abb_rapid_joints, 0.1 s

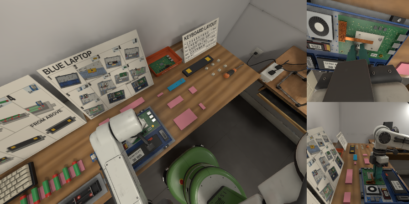R joints -113 49 102 120 -49 -101 -29, 576 194 42, 0 0 -100, 37 -93 0, 12. Torso joints 493. Base. Head -35 68. Camera 489 162 569, 31 -22 -93, -57 -82 0
MoveAbsJ [-113.2,49.4,101.5,119.9,-49.5,-101.0,-28.5], vmax, fine, tool0;
g_MoveTo 12.3;
Set_torso [493.1];
Set_base [0.0,0.0,0.0];
Set_head [-35.0,67.9];

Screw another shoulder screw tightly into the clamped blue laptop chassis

MoveAbsJ [-113.2,49.7,101.9,119.8,-49.6,-100.5,-31.9], vmax, fine, tool0;
Set_base [-0.1,-0.1,0.0];
